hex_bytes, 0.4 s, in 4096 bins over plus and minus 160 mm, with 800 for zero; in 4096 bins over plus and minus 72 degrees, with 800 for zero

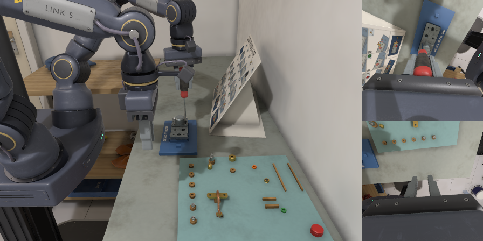R -80 303 487, 0 100 0, -1 0 -100, 24. L -3 318 837, 0 100 0, -98 0 -19, 29. Base. Camera 1350, -2 47 88, 100 4 0

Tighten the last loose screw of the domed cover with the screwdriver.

800800800800800800C7C7FC7E58017FC808D5EFCB800800800
